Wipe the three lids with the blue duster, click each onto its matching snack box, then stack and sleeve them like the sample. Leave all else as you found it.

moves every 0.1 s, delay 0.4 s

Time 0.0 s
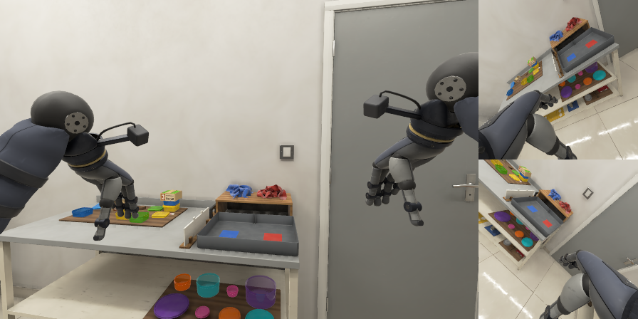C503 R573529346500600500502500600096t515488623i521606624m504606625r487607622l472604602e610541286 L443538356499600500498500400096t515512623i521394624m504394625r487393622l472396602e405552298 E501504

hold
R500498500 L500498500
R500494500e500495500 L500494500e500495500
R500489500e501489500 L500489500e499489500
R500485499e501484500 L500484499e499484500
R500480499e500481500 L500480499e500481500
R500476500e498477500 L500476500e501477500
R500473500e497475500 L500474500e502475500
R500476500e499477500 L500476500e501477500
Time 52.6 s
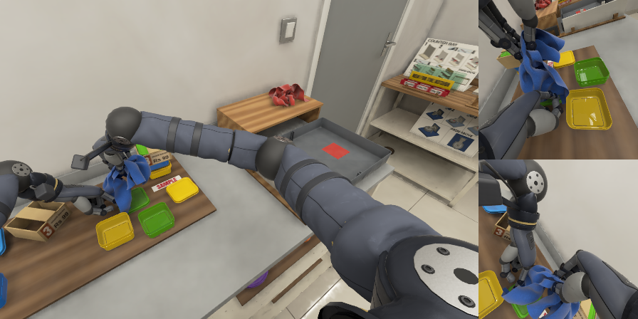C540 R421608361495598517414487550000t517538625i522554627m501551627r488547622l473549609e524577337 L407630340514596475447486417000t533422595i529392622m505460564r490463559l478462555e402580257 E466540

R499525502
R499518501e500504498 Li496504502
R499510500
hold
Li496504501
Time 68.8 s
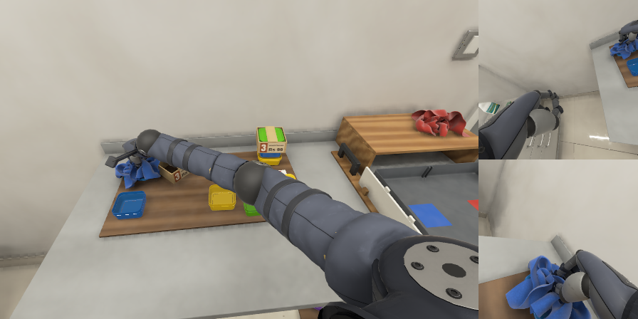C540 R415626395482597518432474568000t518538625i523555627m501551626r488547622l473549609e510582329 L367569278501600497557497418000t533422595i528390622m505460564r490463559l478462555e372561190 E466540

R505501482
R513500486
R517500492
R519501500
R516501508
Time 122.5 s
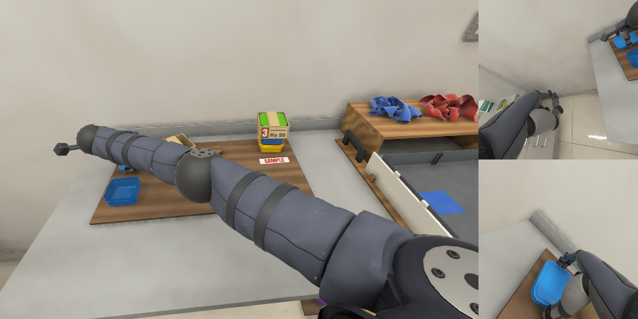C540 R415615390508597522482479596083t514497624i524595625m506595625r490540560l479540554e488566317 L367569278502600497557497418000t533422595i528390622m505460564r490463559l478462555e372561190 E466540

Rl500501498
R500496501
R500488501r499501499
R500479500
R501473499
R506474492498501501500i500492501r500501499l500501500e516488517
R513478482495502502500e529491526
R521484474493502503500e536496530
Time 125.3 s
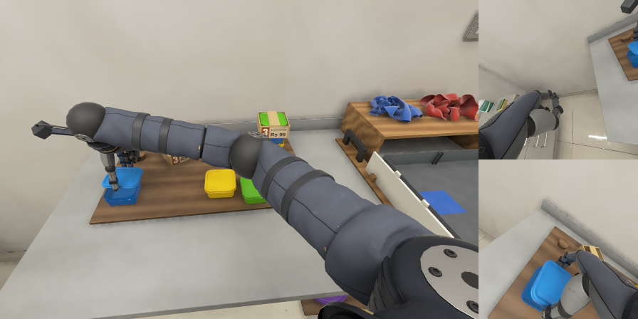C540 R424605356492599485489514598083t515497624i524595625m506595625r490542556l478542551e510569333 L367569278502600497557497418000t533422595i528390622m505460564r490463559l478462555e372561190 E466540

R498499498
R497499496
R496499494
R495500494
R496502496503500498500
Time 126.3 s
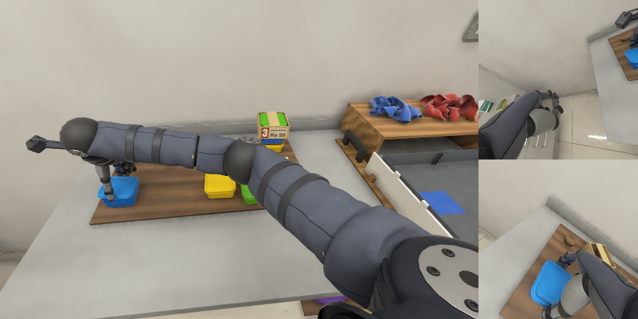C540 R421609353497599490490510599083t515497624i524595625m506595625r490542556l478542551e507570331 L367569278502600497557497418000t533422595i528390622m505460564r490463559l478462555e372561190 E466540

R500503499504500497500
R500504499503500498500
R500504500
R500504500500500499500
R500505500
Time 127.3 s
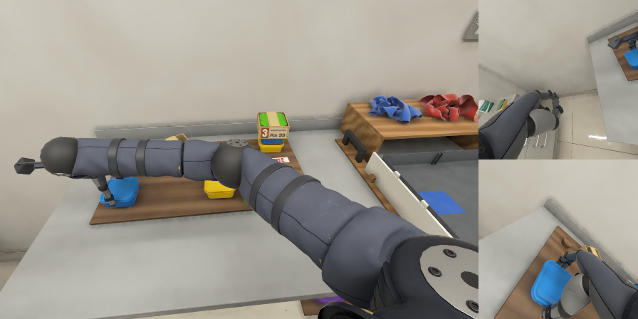C540 R421611353505600501490499599083t514497624i524595625m506595625r490543556l478542551e502569329 L367569278502600497557497418000t533422595i528390622m505460564r490463559l478462555e372561190 E466540

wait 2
R501495500
R502485500
R508476502
R518473504
R534481507500501501500e532493519
R547490509
R553494510499501501500
R554494510
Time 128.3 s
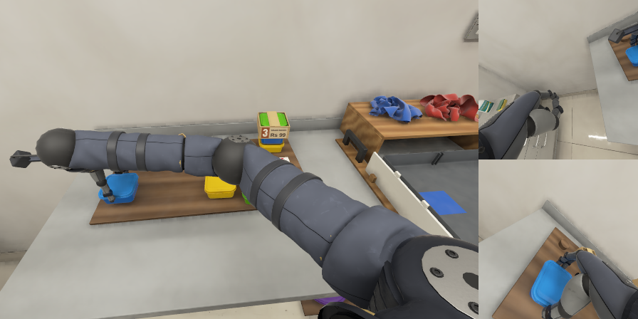C540 R425603353505600501490500599083t514497624i524595625m506595625r490543556l478542551e506566331 L367570278502600497557497418000t533422595i528390622m505460564r490463559l478462555e372561190 E466540

R553494510499501500500
R553494510e550500509
R553494511500501500500e552498506
R554494511500501501500e555496503
R554494510499501501500
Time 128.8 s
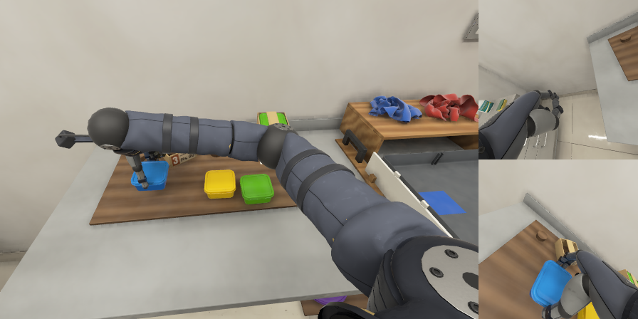C540 R453598358503600501492500600083t514497624i524595625m506595625r490543556l478542551e532567341 L367570278502600497557497418000t533422595i528390622m505460564r490463559l478462555e372561190 E466540

R552493510 L500499500
R546494510499501500500
R540494508500501500500
R530496506500501500500
R519498504
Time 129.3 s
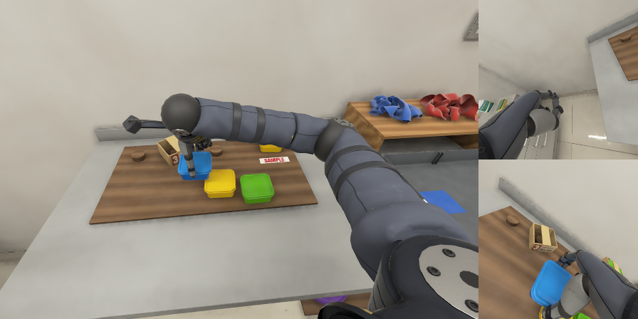C540 R482594364501600500493500600083t514497624i524595625m506595625r490543556l478542551e562565341 L367569278502600497557497418000t533422595i528390622m505460564r490463559l478462555e372561190 E466540

R509499502
hold
hold
R492506492500500499500
R485511485501500497500
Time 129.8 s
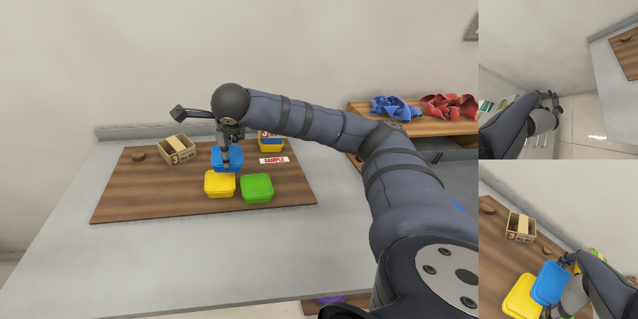C540 R496592367500600500495500600083t514497624i524595625m506595625r490543556l478542551e576564338 L367569278502600497557497418000t533422595i528390622m505460564r490463559l478462555e372561190 E466540

R484515484501500497500
R486516486500500497500
R492514492e491502502
R498511497e499501500
R501506500
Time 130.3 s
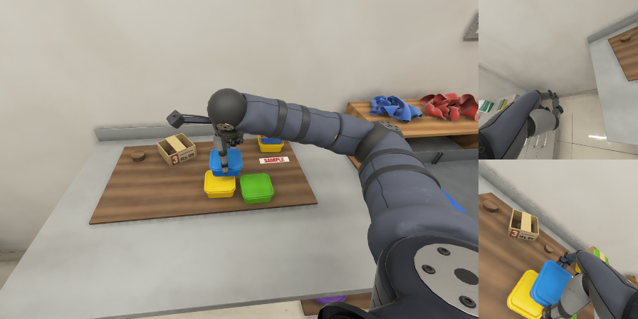C540 R492596363503600501495499600083t514497624i524595625m506595625r490543556l478542551e570566339 L367569278502600497557497418000t533422595i528390622m505460564r490463559l478462555e372561190 E466540

hold
R500502500
hold
hold
Rt502516501i499491501
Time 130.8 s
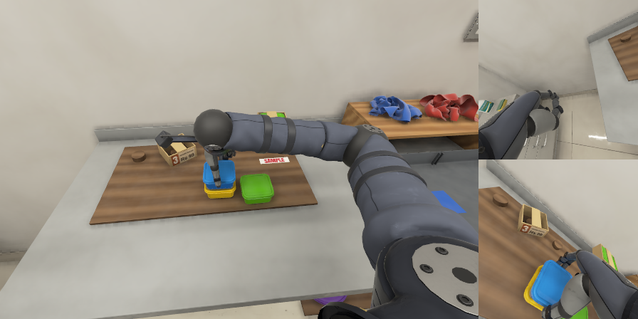C540 R490602360505600501495499600083t514497624i524595625m506595625r490543556l478542551e568568340 L367569278502600497557497418000t533422595i528390622m505460564r490463559l478462555e372561190 E466540

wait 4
Rt501513501i500493501m500494500
Rt500505501i500497500m500498500
Rt500499500i500501500m500501500
Rt500498500i500502500m500502500
Rt500497500i500503500m500503500
Rt500496500i500504500m500504500
Rt500492499i500508499m500509500r500500503l500500502
Rt500494499r500498506l501498505
Rt501497499r500499504l501497504
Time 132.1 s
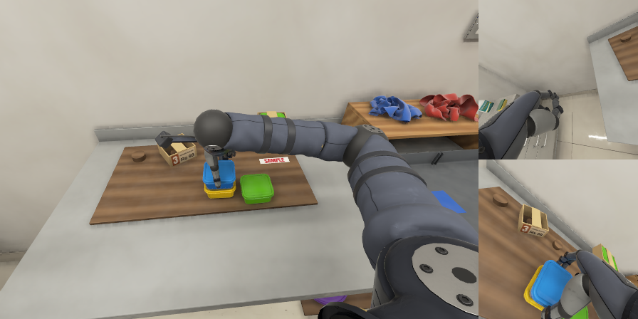C540 R490602360505600501495499600088t515495624i524597625m506597625r490543556l478542551e568568340 L367569278502600497557497418000t533422595i528390622m505460564r490463559l478462555e372561190 E466540

Rm500501500r500497504l501498504
Rr500498504l500500503
hold
R500499500l500500502
R500491500r500501502
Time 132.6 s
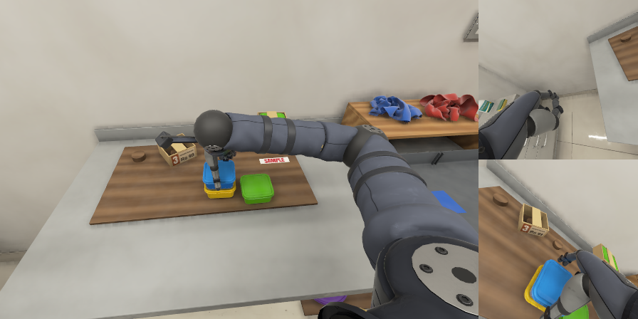C540 R490602360505600501495500600096t515487623i524606624m506606625r490542561l479539556e568568340 L367569278502600497557497418000t533422595i528390622m505460564r490463559l478462555e372561190 E466540

R501482500t500501500
R505475499
R511474498500499501500
R527486495500498502500
R543502493500497502500
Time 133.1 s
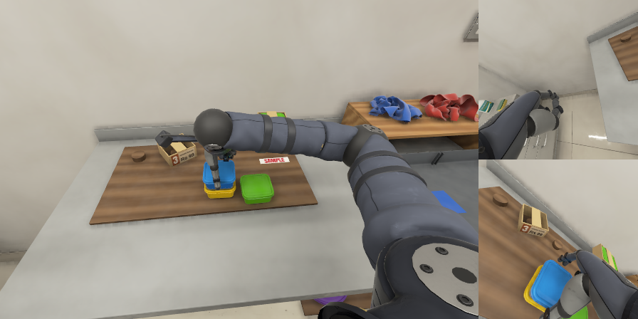C540 R490598360505600501495499600096t516487623i524606624m506606625r490540566l478539559e568567340 L367569278502600497557497418000t533422595i528390622m505460564r490463559l478462555e372561190 E466540

R548510492500497502500
R543510492499498502500
R531507494499498502500
R520505496
R510503498
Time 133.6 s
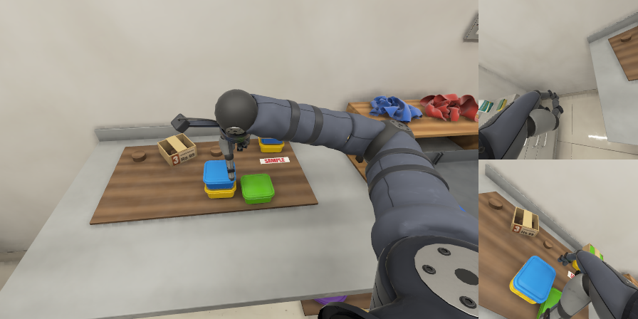C540 R506594357502600501491499600096t515488623i524606624m506606625r490541566l479539559e587563333 L367569278502600497557497418000t533422595i528390622m505460564r490463559l478462555e372561190 E466540

hold
hold
hold
hold
R500501500
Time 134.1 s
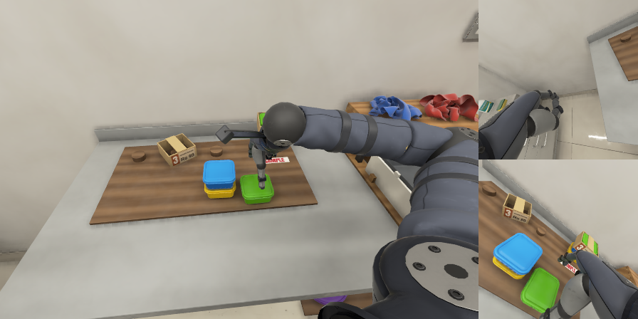C540 R516596355500600501489499599096t515488623i524606624m506606625r490541566l479539559e599560325 L367569278502600497557497418000t533422595i528390622m505460564r490463559l478462555e372561190 E466540

R500509500
R500519500
R500526500
R499528500
R500524500500499500500
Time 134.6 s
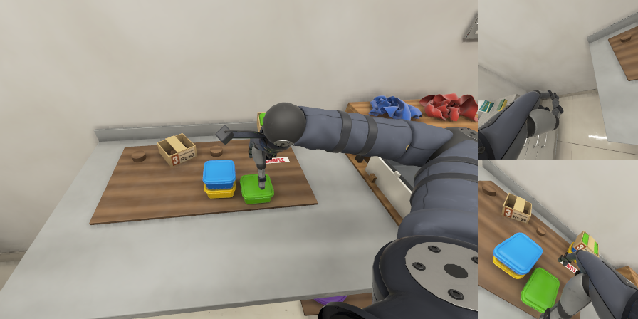C540 R516598355500600501489499599096t515488623i524606624m506606625r490541566l479539559e599561325 L367569278502600497557497418000t533422595i528390622m505460564r490463559l478462555e372561190 E466540

R500517500
R500508500
hold
hold
hold
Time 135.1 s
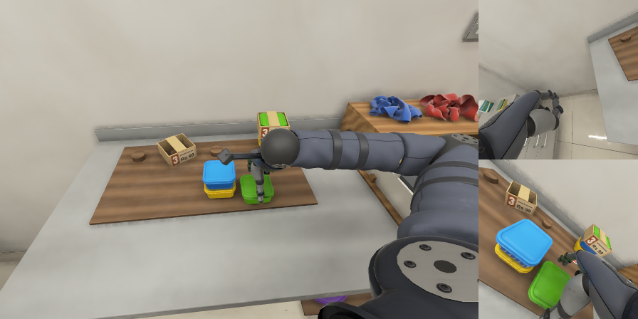C540 R516611355500600500488500599096t515488623i524606624m506606625r490541566l479539559e600563324 L367569278502600497557497418000t533422595i528390622m505460564r490463559l478462555e372561190 E466540

Rt500510502i500492501m500496500
Rt500512502i500491501m500495500
Ri500492501m500495500
Rt500506500i500494500m500495500
Rt500499500i500499500m500495500
Rm500495500
Rm500495500
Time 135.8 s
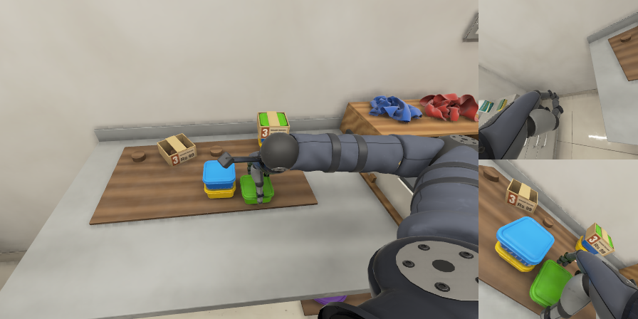C540 R516611355500600500488500599088t515497624i524598625m506602625r490541566l479539559e600564324 L367569278502600497557497418000t533422595i528390622m505460564r490463559l478462555e372561190 E466540

Rt500503500i500497500m500499500
Rt500510501i499495501m500498500r500500499
Rt500515501i499493501m500496500r500500497l500500497
Rt500518501i499491501m500493500l501500497
Rt500516501r500500497
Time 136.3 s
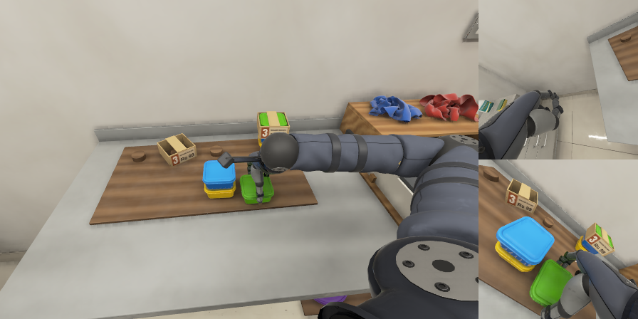C540 R516611355500600500488500599086t515495624i524597625m506596625r490541566l479539559e600564324 L367569278502600497557497418000t533422595i528390622m505460564r490463559l478462555e372561190 E466540

R500498499t500517501i500490501m500491500r500500497l501501498
R500490499r500500497l501501498
R500480500r500500497l500500498e498491502
R500472500t501517501r500500497l500500498e500490502
R500468500
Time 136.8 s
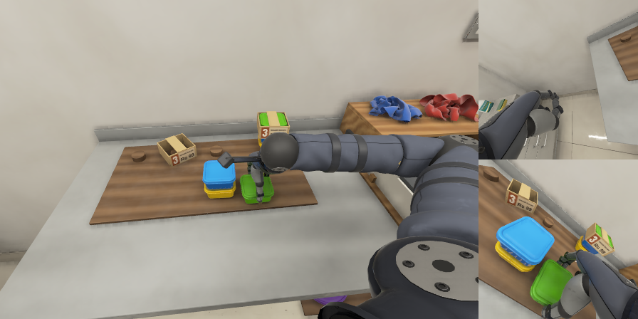C540 R516611355500600500488500599083t515498624i524596625m506596625r490540562l479540556e600564324 L367569278502600497557497418000t533422595i528390622m505460564r490463559l478462555e372561190 E466540

R499467501r500501497l500501498
R495467502500501500500
R485469508500502500500
R475472514500502500500r499501499l500501499
R467480519500502499500
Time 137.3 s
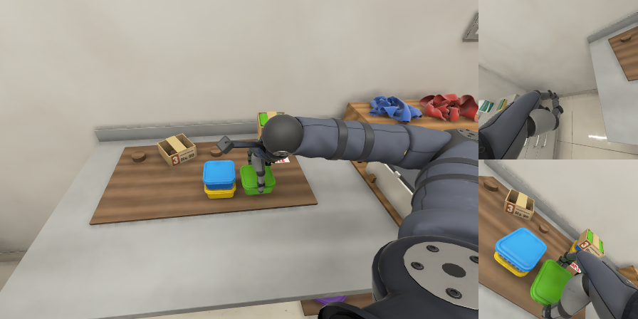C540 R516596355500600501488499599083t515498624i524596625m506596625r490541558l479540553e599560325 L367569278502600497557497418000t533422595i528390622m505460564r490463559l478462555e372561190 E466540

R463489520500503499500
R470495516500503500500i499490501r500501499
R481497510
R492498505
hold
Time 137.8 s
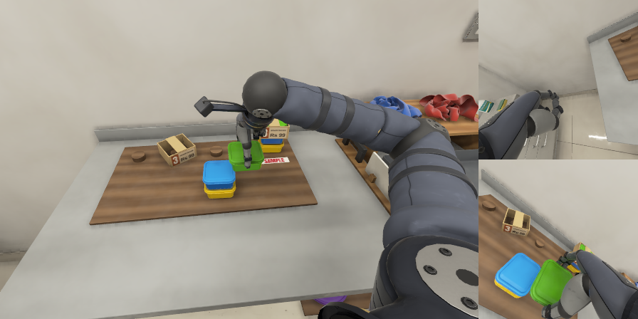C540 R502584363501600500493500600083t515498624i524596625m506596625r490542556l478542551e580561336 L367569278501600497557497418000t533422595i528390622m505460564r490463559l478462555e372561190 E466540

R500500500
R499500500501500500500
hold
R500500500
R500501499
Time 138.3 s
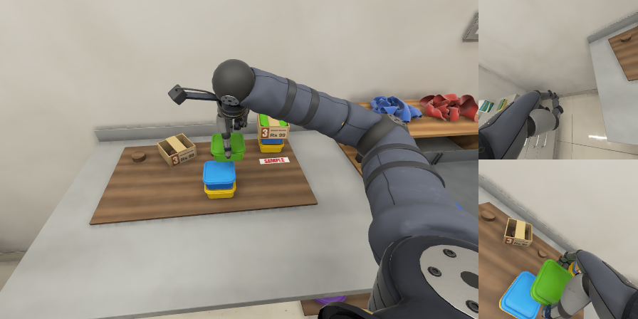C540 R496583366500600500494500600083t515498624i524596625m506596625r490543556l478542551e574561339 L367569278502600497557497418000t533422595i528390622m505460564r490463559l478462555e372561190 E466540

R496504495500501501500e496498501
R490507490
R486510487
R486513486500501500500
R490513490
